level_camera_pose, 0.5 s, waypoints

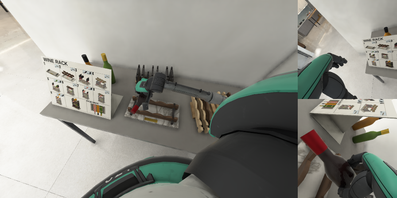R -6 478 398, 25 91 34, -88 7 46, 51, tips 15 15 124, 24 81 125, 7 81 125, -10 43 56, -22 42 51. L -525 87 172, 0 100 0, 45 0 -89, 96, tips 15 12 123, 21 -106 124, 4 -106 125, -13 -107 122, -28 -104 102. Base. Head -27 50. Camera 603, 2 80 60, 100 -3 0
R499620349525591534412507546051t500500500i500500500m500500500r500500500l500500500 L369522293500600500545500411096t500500500i500500500m500500500r500500500l500500500 B500500500 E500500

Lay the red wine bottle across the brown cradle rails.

R493624340525589538404517524037t501535490i498482497m498483496l501499500 B500500501 E501500
